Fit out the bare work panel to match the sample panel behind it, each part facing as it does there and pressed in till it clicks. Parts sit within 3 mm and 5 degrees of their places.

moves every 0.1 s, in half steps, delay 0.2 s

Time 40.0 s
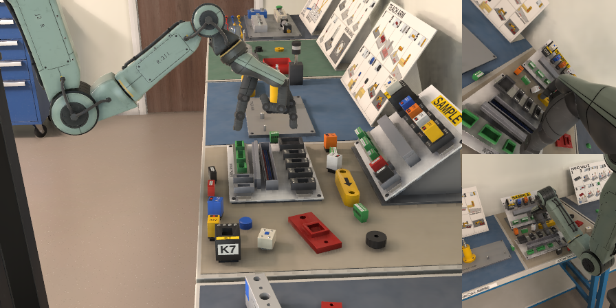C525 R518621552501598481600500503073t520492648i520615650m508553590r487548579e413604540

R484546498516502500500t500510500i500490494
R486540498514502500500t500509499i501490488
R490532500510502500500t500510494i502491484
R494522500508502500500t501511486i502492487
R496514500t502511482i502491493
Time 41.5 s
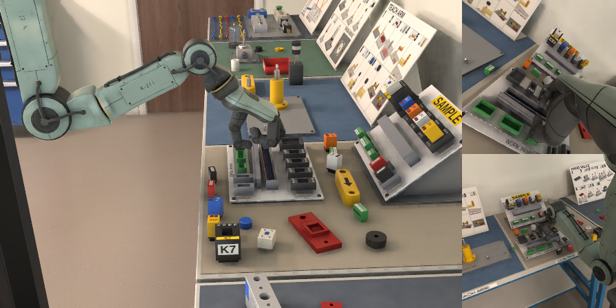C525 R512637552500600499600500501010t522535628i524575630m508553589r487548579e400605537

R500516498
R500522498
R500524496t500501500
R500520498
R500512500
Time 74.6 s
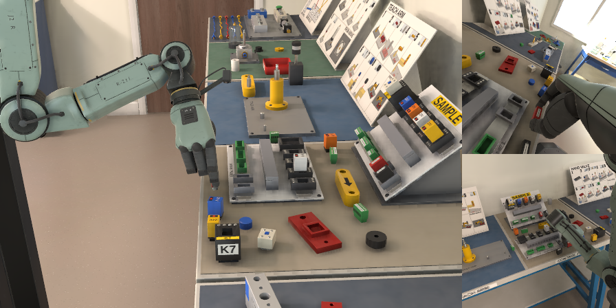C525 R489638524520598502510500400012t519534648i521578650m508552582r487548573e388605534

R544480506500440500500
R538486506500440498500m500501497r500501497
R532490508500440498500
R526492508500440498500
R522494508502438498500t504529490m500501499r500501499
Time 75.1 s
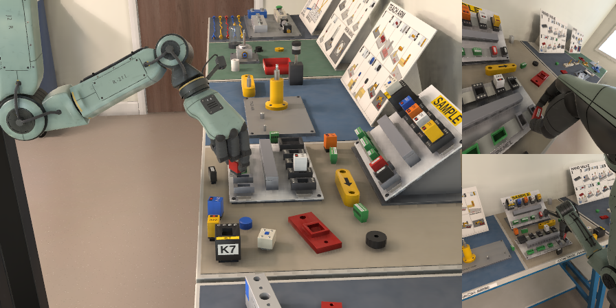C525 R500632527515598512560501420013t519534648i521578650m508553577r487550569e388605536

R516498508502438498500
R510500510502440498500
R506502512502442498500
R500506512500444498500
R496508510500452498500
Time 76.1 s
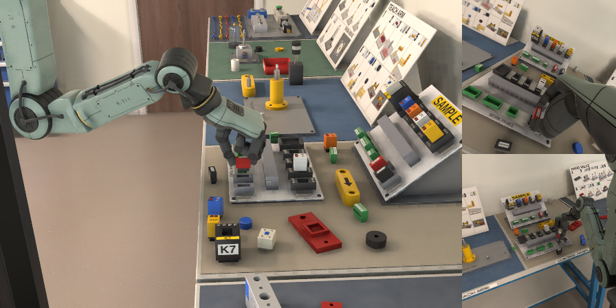C525 R504633532500598520600500502013t519534648i521578650m508554576r487551567e395605538

R500506500
R500504500
hold
hold
R500504502498504498500
R500510502494508498500t505529491i504472490
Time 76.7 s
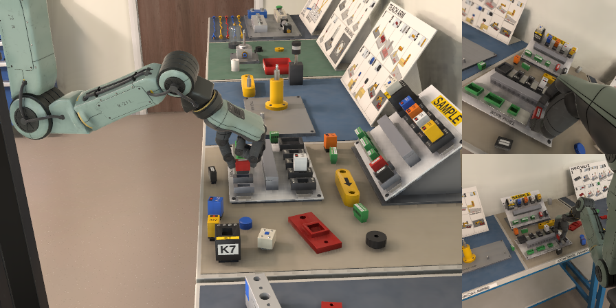C525 R504634532499598520600500503013t519534648i521578650m508554576r487551567e395605538

R498512502
R500510500
R500514500
R500520500t503527491i505473491
R498522500
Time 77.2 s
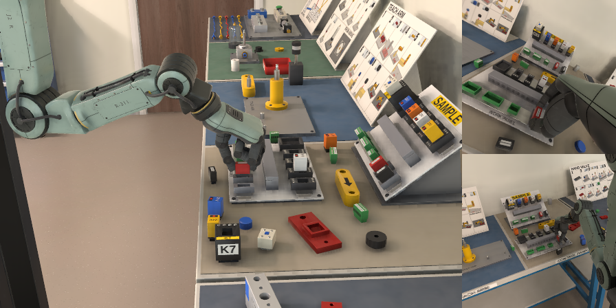C525 R504636533501598518600499500013t521534649i520578650m508554575r487551567e393605538

R498526500
R500522502t501528490i503471489
hold
R500510502
R500506500
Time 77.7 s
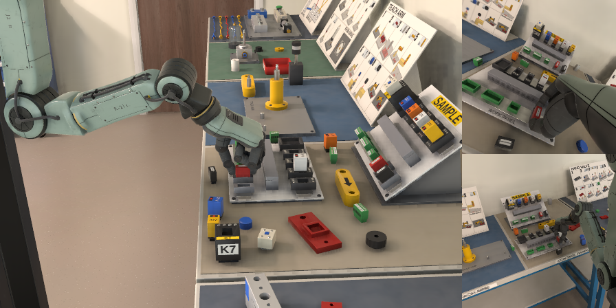C525 R504638532501598518600499500013t521534648i521578650m508554575r487551567e392605538

R500506500t503529490i505470489
hold
hold
R498504500t501515496i502485496
Rt500499500i500499500
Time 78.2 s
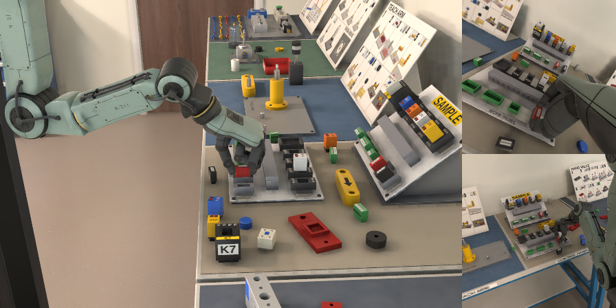C525 R504638533501598518600499500013t520533648i520578650m508554575r487551567e392605538

R498502500i500500499
R498498500i500501500
R498488500t500499500
R504476504
R524464522498500500500t500496500i499503499m500500501r500500501
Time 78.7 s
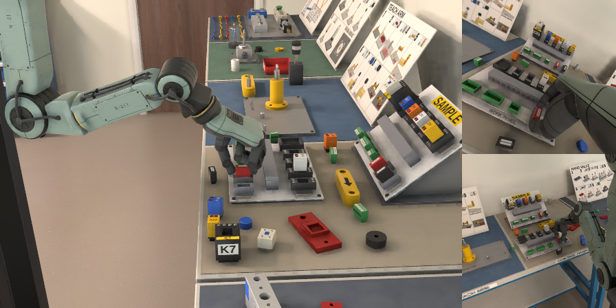C525 R504638533500598518600500500017t520532648i520580650m508554575r487551567e392605538

R548462542496498500500t500495500i499505500m500499506r500498506
R572470559494496500500m500498509r500499506
R589484573492494500500t500499500m500498509r500499507
R593492577492496500500m500500503r500499506
R593494579492496500500m500500503r500499505
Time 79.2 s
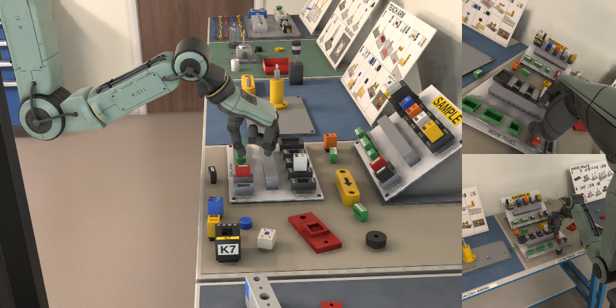C525 R513630541500599515600500501023t519526648i520585650m508552581r487550572e403605536

R595498579492496498500m500500503r500499503
R595504579492496498500m500500503
R593510579492494498500m500501502
R593516577492494498500m500501502
R582526569492496496500
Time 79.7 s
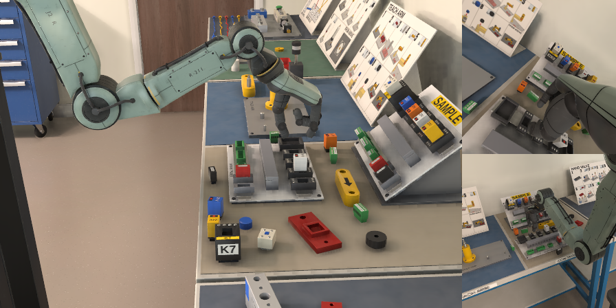C525 R539629563499600506600501505023t519527648i519586650m508551588r487548579e429600541

R568534558494498496500
R540536534
R516534512
R502528500
R498516498500500498500
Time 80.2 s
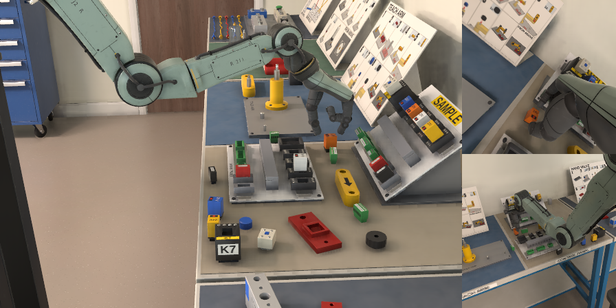C525 R559637580499600499600501509023t519527648i519586650m508552589r487548579e447592550

R500510498
hold
R500504498
hold
hold
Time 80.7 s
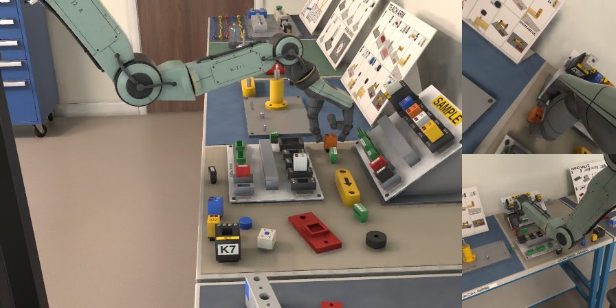C525 R559641580500600499600500509023t519527648i519586650m508552589r487548579e447592550

hold
R498500500t500501500i500497500
Rt500505500i501493500
Rt500508500i501490500
Rt500510500i501493500
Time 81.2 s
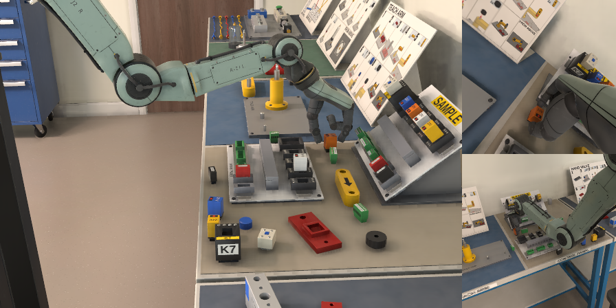C525 R559641580500600499600500509022t520527648i520584650m508552589r487548579e446592550

Rt500502500
R500498500t501508498i502488497m500500498r500500499
Rt502519494i504477492m500500496r500500496
R500498500t503528490i505471488
R500490498m500500496r500500496
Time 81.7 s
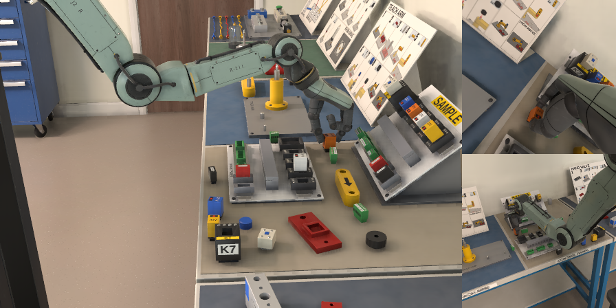C525 R559641580500600499600500509012t520533649i521576650m508552588r487548579e446592550

R498476496t503530490i505471489m500500496r500500497
R490452488m500500496r500500497
R478434474t503529490i503471488m500500496r500501497
R460434450500502500500
R444446428500504500500t508526492i501472489m500500496r500501497
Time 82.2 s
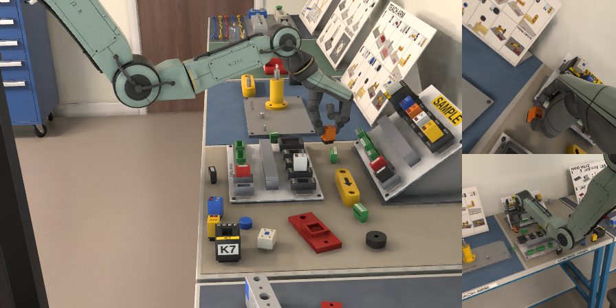C525 R557634578500600499600500509009t517535648i527574651m508552582r487548573e446593549

R433468418500504502500t507526492i504474490r500501497
R431488414500504502500t506525492i503475491m500501497
R437510422500504502500t505524492i503476491r500501498
R450524436500504502500t503523493i504477492m500501499r500502499
R468530458
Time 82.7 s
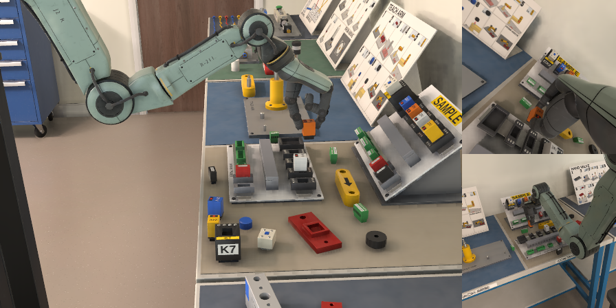C525 R541624558501600500600499505011t521534648i521575650m508553576r487550568e433599542

R484526478498502502500
R494520492
R498514498
R500510500
hold
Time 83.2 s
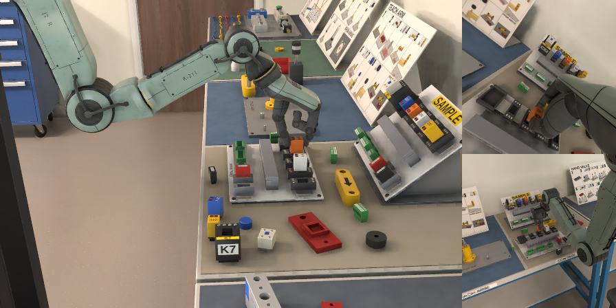C525 R535630550500600500600500503011t521534648i521575650m508554576r487552568e424602538

hold
R500500500
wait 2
R500504498
R502508498
R502510500
R502510500
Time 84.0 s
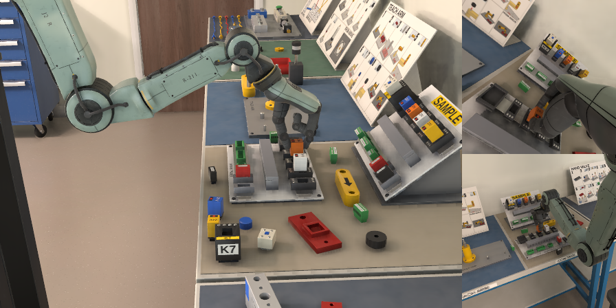C525 R535632550500600499600500503011t521534648i521575650m508554576r487552568e423602538

R500514500
R498520500t502524492i504476491
R498524500
R500528500
Rt502526491i505474490
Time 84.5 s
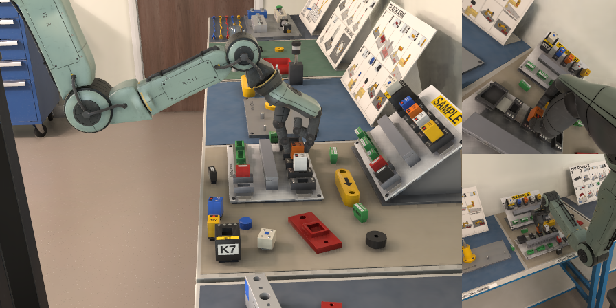C525 R536634550501600499600499503011t521534648i521575650m508554576r487552568e423602538

Rt502528491i505472489
R498512500t502529490i505471488
R498506500
R498504498
hold
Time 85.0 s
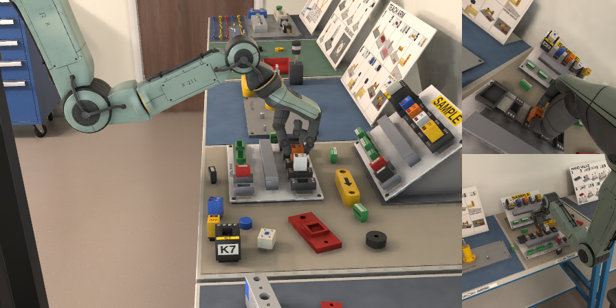C525 R536635550501600499600499503011t521534648i521574650m508554576r487552568e423602538

hold
R500504500t501515496i503485495
R500502500t500499500i500499500
Ri499500500
R500498500i499500500
R500486500t500500499i500500499
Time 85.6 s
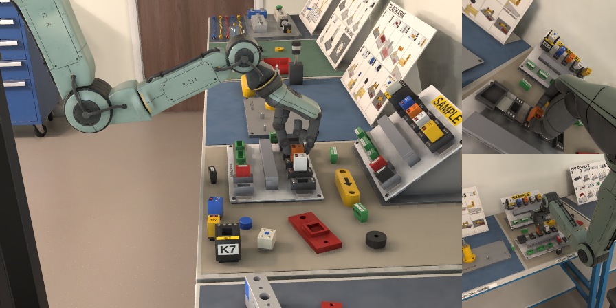C525 R536635550500600499600500503012t521533648i522575650m508554576r487552568e423602538

R502474500500504500500t500499500i500500499
R510464504502522500500t500496500i500504500m500500501r500500501
R518462512504540500500t499492500i499511500m500500502r500498505
R526474518506552500500t499490500i499512500m500499508r500499506
R530488520506562498500t499490500i499512500m500498509r500499506
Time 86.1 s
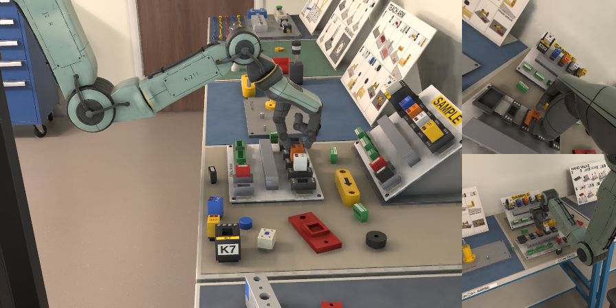C525 R537630550500600500600500496017t521530648i521578650m508554576r487552568e425602539

R530496522506566496500t500492500i500508500m499499509r500499506
R530498524506564496500t500496500i500505500m499500506r500498505
R530502522506564496500r500498504
R528506522506564494500r500499502
R528510524504566494500
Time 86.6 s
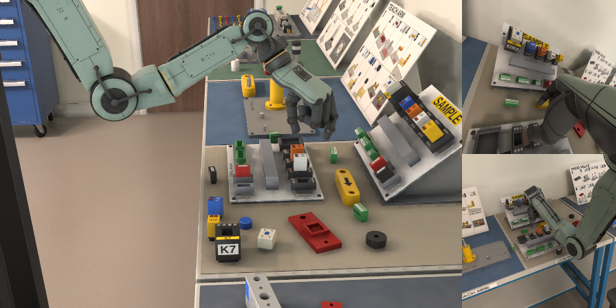C525 R545626555504600506581500442037t519517648i520594650m508552588r487549578e435598546

R528512522504564494500
R528516522502560492500
R526520522502558492500
R522526518502550494500
R518530514500540496500
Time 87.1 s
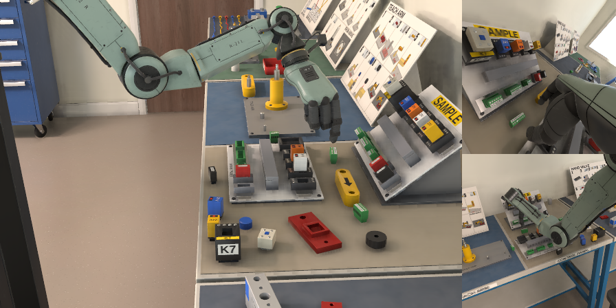C525 R553630561514599505533500405038t520517648i520595650m508552589r487548580e450589556

R516532512500536496500
R512534510500528496500
R508538506500518498500
R504536502
R502526500502502500500
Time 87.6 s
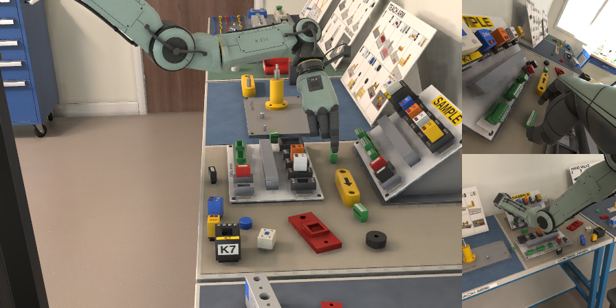C525 R558638565520598498494499400038t520517648i520595650m508552589r487548580e464576564

R500514500
R500508500
hold
hold
hold
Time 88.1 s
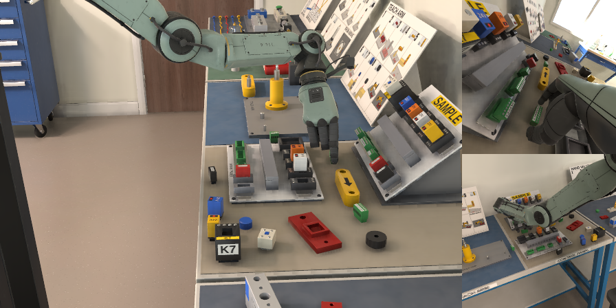C525 R558645565520598498490500401038t519517648i520595650m508552589r487548580e467573565

R498502500t500501500i500499500
Rt500505500i500495500
Rt500508500i500492500
Rt500510500i500490500
Rt500510500i500490500
Rt500508500i500495500
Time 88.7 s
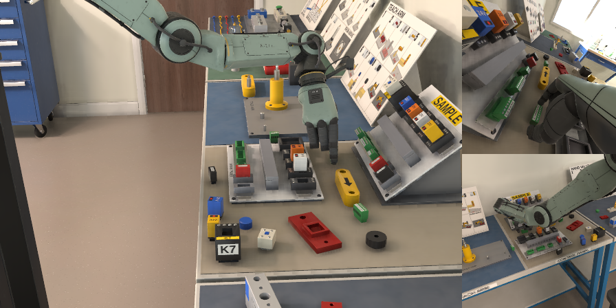C525 R558645565520598498490500400031t520521648i520590650m508552589r487548580e467573565

Rt500502500i500495499
R500500500t501512497i502484496m500500497r500500497
R500492500t502524493i504473492m500500496r500500496
R500478500t503528492i505472491m500500496
R500454502t503530491i505470490m500500496r500500497
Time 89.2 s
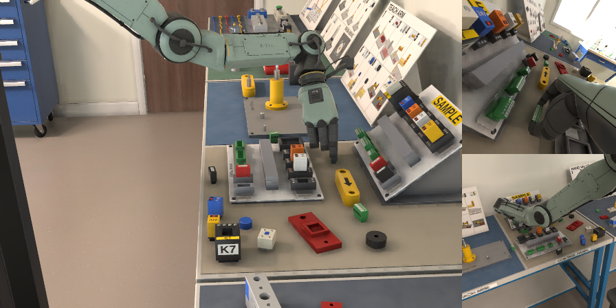C525 R558645565520598498490500400022t519527649i520584650m508552588r487548579e467573565

R500436502m500500496r500500497
R500434500m500500496r500500497
R500444500m500500496r500501497
R500462500m500500496r500501497
R502476500
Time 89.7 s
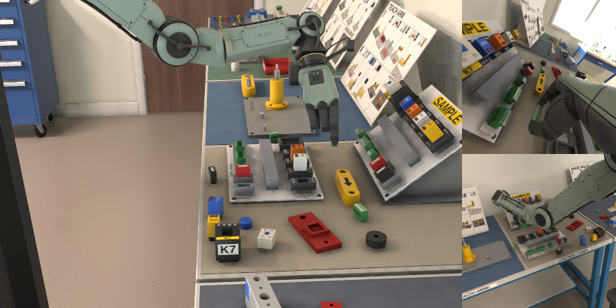C525 R558632565520598498490500400021t520528648i520583650m508552581r487548573e465575565

Rm500501498r500501497
R500496498
hold
Rm500501499r499502499
hold
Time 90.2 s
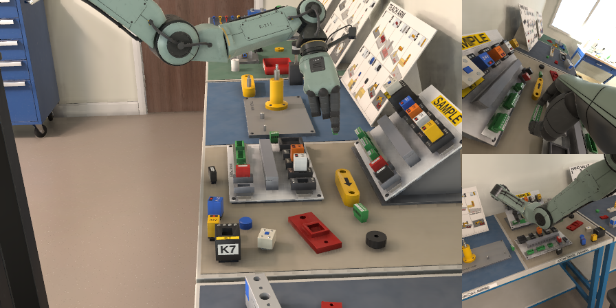C525 R558626565520598498490500400021t520528648i520583650m508553577r487550568e466575565

R500492500e500492500
R500478500e500478500
R500462500e500464502
R500452500e500458502
R500450500e500458502
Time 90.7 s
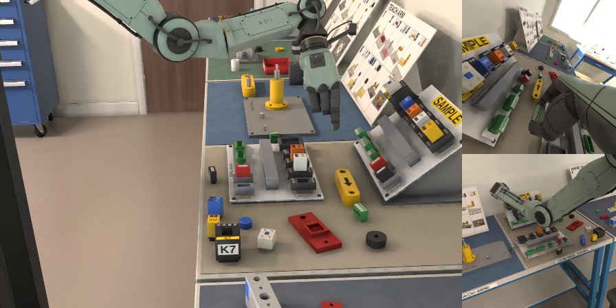C525 R558623565520598498490500400022t520528648i520583650m508554576r486552567e466573565

R500454500e500460500
R500460500e500460500
R500460500e500460500
R500462500e500460500
R500462500e500460500
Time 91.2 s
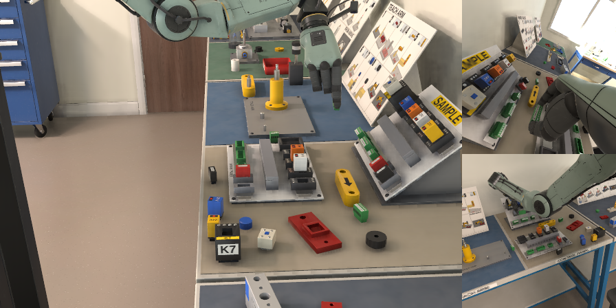C525 R558610565520598498490500400022t520528648i520583650m508554576r486552567e466561565

R500462500e498460500
R500468500e498460500
R500484500e498472500
hold
hold
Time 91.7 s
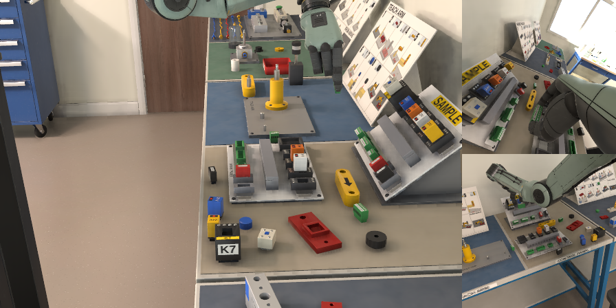C525 R558600565520598498490500400022t520528648i520583650m508554576r486552567e466550565

R500498500
hold
hold
R492498500500498500500
R480498498500494500500
R468502496500484500500
